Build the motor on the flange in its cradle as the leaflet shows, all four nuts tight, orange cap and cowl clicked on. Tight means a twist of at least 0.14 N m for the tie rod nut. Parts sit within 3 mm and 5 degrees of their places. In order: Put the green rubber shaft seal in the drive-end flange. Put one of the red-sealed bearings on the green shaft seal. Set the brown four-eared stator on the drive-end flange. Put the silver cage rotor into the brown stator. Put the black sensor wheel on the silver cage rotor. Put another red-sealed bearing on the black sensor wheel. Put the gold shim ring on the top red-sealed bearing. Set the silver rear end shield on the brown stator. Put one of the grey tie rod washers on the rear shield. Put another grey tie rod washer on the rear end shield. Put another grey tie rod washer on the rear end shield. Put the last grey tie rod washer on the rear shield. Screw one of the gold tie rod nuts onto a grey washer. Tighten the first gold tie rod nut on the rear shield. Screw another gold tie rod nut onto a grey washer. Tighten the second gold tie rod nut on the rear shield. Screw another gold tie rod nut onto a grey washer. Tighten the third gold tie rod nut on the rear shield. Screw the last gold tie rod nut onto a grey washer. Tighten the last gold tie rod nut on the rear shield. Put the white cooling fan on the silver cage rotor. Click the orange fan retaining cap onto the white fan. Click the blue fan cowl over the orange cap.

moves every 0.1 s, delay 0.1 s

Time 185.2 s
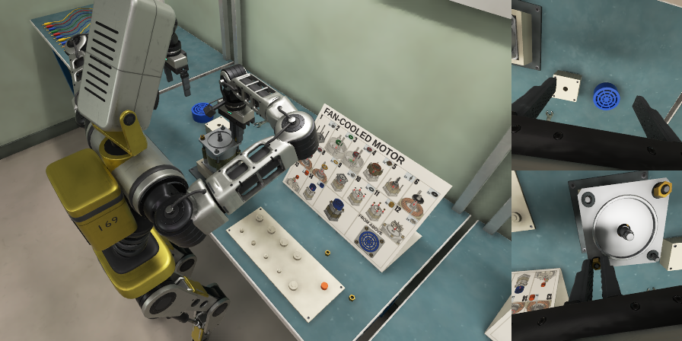C547 R485676445500600500445500584012e521617382 L432664500500600500437501578110e363628498

R501500500500557500500e495487499
R501500500500558500500
R501500499500557500500
R501500499500557500500
R501500499499557500500e492485499
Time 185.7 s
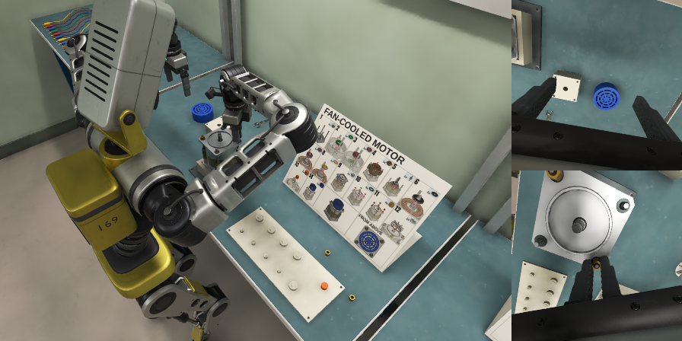C547 R485676445500600501545500589012e519611382 L432664500500600500437501578110e363628498

R501500499499557500500
R501500499500557500500
R501500499500557500500
R501500499500557500500
R501500499499557500500e487483500
